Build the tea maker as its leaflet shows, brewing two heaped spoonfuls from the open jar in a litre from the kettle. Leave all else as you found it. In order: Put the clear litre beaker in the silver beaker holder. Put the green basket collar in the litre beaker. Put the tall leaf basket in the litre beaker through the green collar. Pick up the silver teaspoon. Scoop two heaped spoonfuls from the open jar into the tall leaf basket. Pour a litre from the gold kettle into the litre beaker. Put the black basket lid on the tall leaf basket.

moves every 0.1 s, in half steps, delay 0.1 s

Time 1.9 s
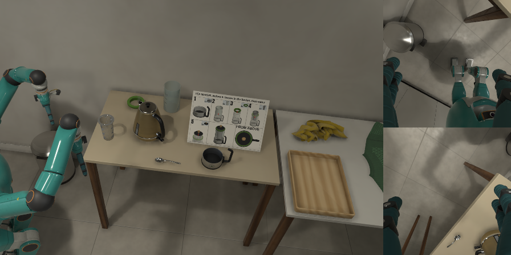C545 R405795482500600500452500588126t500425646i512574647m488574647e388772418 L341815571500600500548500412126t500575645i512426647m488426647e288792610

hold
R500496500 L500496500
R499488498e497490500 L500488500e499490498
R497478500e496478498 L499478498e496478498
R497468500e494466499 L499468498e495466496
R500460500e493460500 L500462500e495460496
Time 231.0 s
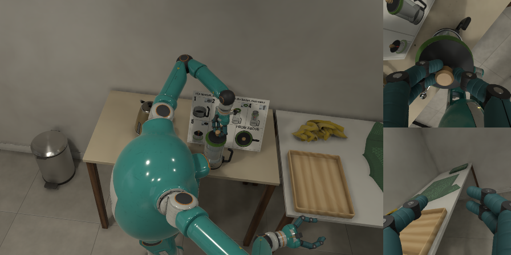C545 R651798413596498527526535410055t500464645i512535646m488535646e568750348 L561803542498600501543502410016t500516645i512486646m488480646e514744598

hold
hold
L496498501
hold
L496498501
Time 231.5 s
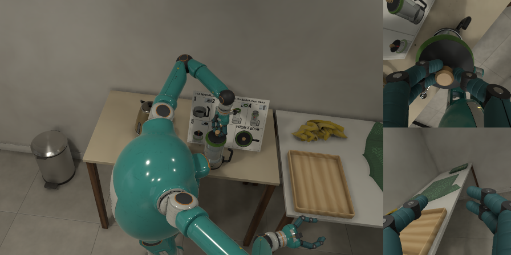C545 R651798413596498527526535410055t500464645i512535646m488535646e568750348 L560803542498600501543502410016t500516645i512486646m488480646e514744599

L496500501
L497502500
L499504498
L499508498
L500508500
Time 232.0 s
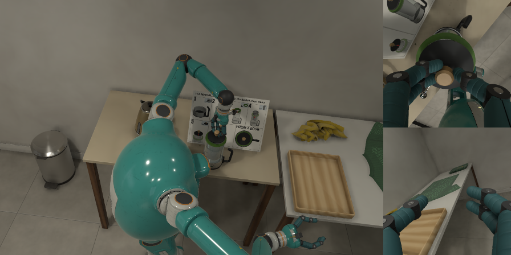C545 R651798413596498527526535410055t500464645i512535646m488535646e568750348 L560803542498600501544502410016t500516645i512486646m488480646e513744599

L500508500
L500506500
L500506503
L500506503
L498506501
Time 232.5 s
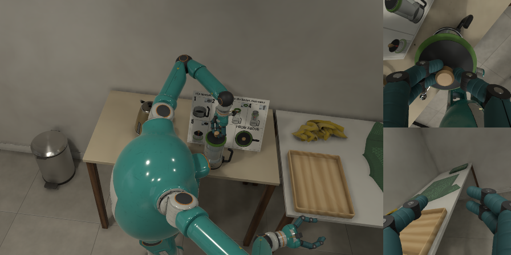C545 R651798413596498527526535410055t500464645i512535646m488535646e568750348 L560805542498600501543502410016t500516645i512487646m488480646e513744599

L500500500
hold
hold
hold
hold
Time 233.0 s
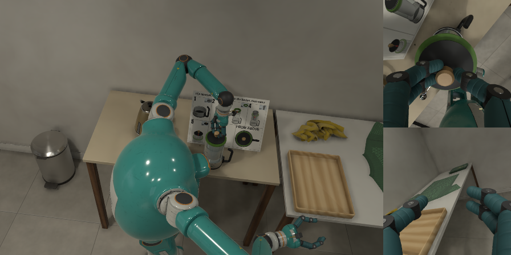C545 R651798413596498527526535410055t500464645i512535646m488535646e568750348 L560805542498600501543502410016t500516645i512487646m488480646e513744599

Lt500492498i500504499
hold
hold
hold
hold
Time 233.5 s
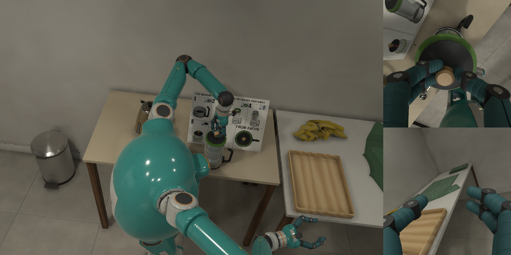C545 R651798413596498527526535410055t500464645i512535646m488535646e568750348 L560805542498600501543502410016t500516646i512487646m488480646e513744599

hold
hold
hold
hold
hold
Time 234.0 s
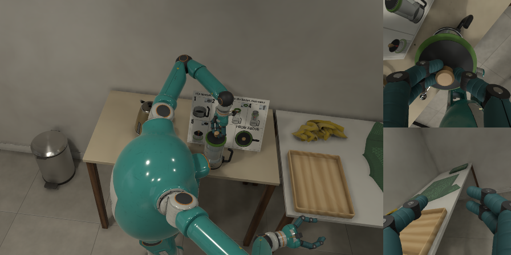C545 R651798413596498527526535410055t500464645i512535646m488535646e568750348 L560805542498600501543502410016t500516646i512487646m488480646e513744599

hold
hold
Lt500496499i500502500m500504499
Lt500501500i500499500m500499500
Lt500502500i500498500m500498500
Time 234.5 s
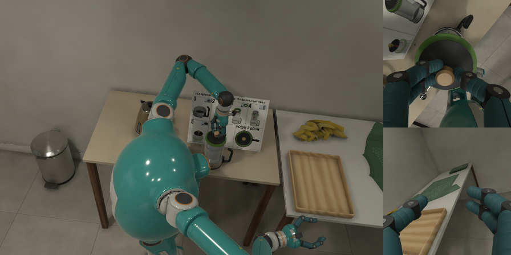C545 R651798413596498527526535410055t500464645i512535646m488535646e568750348 L560805542498600501543502410016t500517646i512486647m488480646e513744599

Lt500503500i500497500m500497500
Lt500504500i500496500m500496500
L498500501t500510500i500489500m500491500
Lt500517500i500482500m500484501
L500500500i500483500m500487500
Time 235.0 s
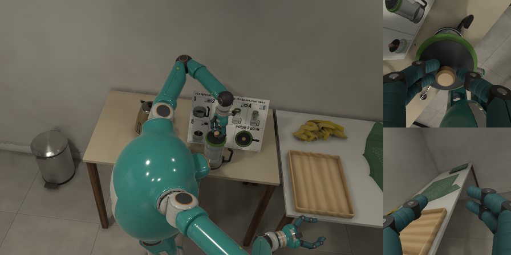C545 R651798413596498527526535410055t500464645i512535646m488535646e568750348 L559805542498600501543502410031t500524646i512479647m488473646e513744599

Lm500493500
Lt500504499m500499500
Lm500501500
hold
hold
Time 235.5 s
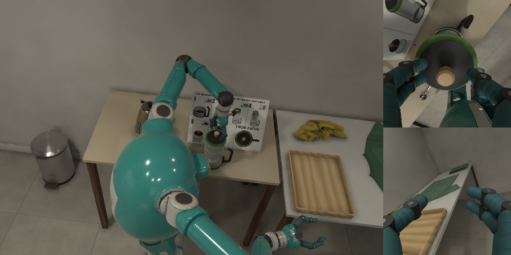C545 R651798413596498527526535410055t500464645i512535646m488535646e568750348 L559805542498600501543502410055t500537645i512465647m488464647e513744599

hold
L500490500
L500472500
L500460500
L500454497
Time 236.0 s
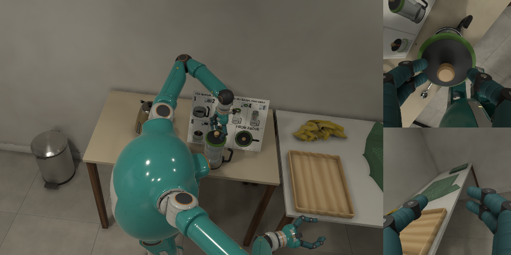C545 R651798413596498527526535410055t500464645i512535646m488535646e568750348 L559801542498600501543502410055t500537645i512465647m488464647e513743599

L497446502
L491436509
L484426516
L481416518
L480412517
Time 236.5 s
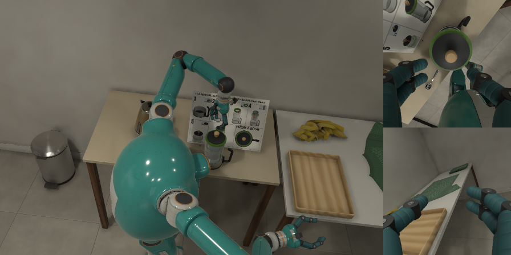C545 R651798413596498527526535410055t500464645i512535646m488535646e568750348 L557784545498600501543502410055t500537645i512465647m488464647e509738598

L480416514
L482430510e488476494
L487450506
L493470505
hold
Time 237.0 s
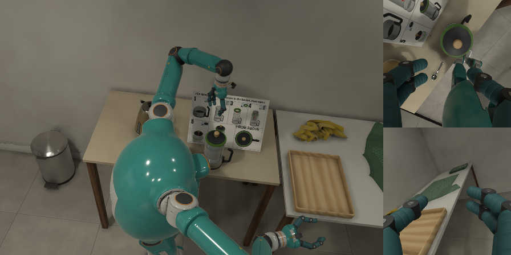C545 R651798413596498527526535410055t500464645i512535646m488535646e568750348 L553766547498600501543502410055t500537645i512465647m488464647e505732597

hold
hold
hold
hold
hold
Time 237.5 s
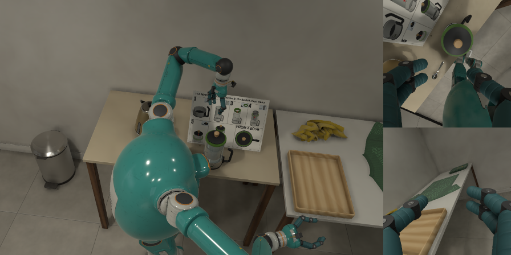C545 R651798413596498527526535410055t500464645i512535646m488535646e568750348 L553765548498600501543502410055t500537645i512465647m488464647e505732597

L499500498
hold
hold
hold
hold
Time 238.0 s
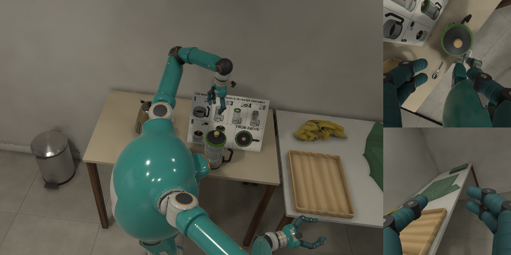C545 R651798413596498527526535410055t500464645i512535646m488535646e568750348 L552765547498600501543502410055t500537645i512465647m488464647e505732597

hold
hold
hold
hold
hold
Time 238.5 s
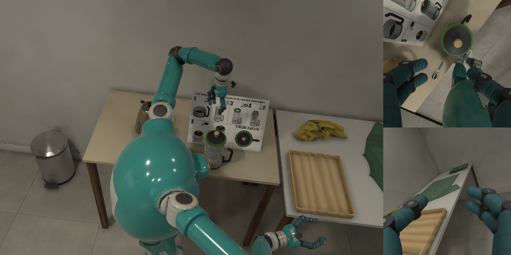C545 R651798413596498527526535410055t500464645i512535646m488535646e568750348 L552765547498600501543502410055t500537645i512465647m488464647e505732597

hold
hold
hold
hold
hold
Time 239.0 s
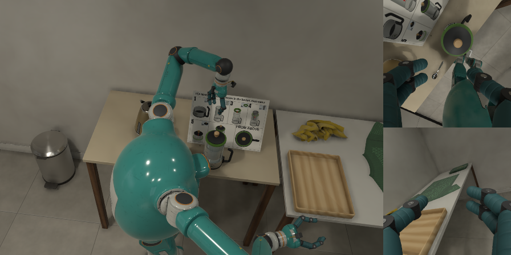C545 R651798413596498527526535410055t500464645i512535646m488535646e568750348 L552765547498600501543502410055t500537645i512465647m488464647e505732597

hold
hold
hold
hold
hold
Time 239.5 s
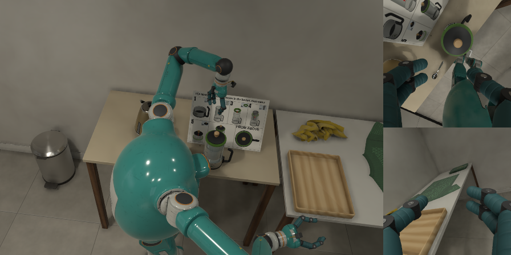C545 R651798413596498527526535410055t500464645i512535646m488535646e568750348 L552765547498600501543502410055t500537645i512465647m488464647e505732597

done
